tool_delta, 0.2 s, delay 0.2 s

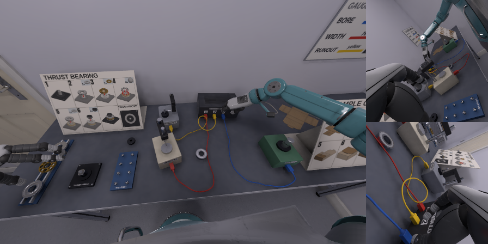R 234 441 455, -5 92 38, -100 -6 0, 20, tips 16 23 125, 15 71 126, 6 43 74. L -373 320 118, 30 94 17, -82 34 -45, 96, tips 15 12 123, 21 -106 124, 4 -106 125. Base. Camera 539, 0 75 66, 100 0 0

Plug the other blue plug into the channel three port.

R500500498500500500499t500500500i500499500m500500500 L500500500
